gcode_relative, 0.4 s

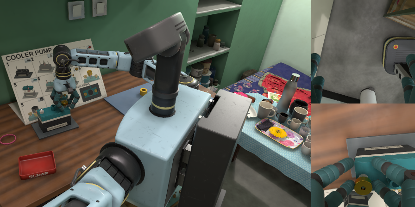R 549 -188 113, 0 -1 -100, 53 85 0, 23, tips 18 -20 131, 19 19 131, -19 20 131, -19 -20 131. L 337 472 221, 0 0 -100, 0 -100 0, 112, tips 19 66 131, 19 -66 131, -19 -66 131, -19 66 131. Base. Camera -160 576 811, 32 -78 -55, -89 -44 11

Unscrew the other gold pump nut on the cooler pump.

T1 G91 G1 X0.0 Y0.0 Z0.0 A0.0 B0.0 C0.0 S9.8
T1 M100 (thumb) 0.0 4.7 0.0
T1 M100 (index) 0.0 -5.4 0.0
T1 M100 (middle) 0.0 3.1 0.3
T1 M100 (ring) 0.0 -2.2 0.7
